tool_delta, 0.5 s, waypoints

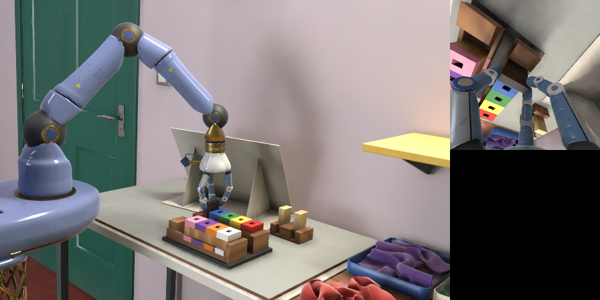R -4 460 1485, 5 100 -1, 61 -2 80, 36, tips 0 -51 148, 9 6 148, -10 11 149. Base. Camera 574, 1 20 98, 100 -6 0

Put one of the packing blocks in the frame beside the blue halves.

R499499506500501500485t500508499i499500500m505491496 B500500500
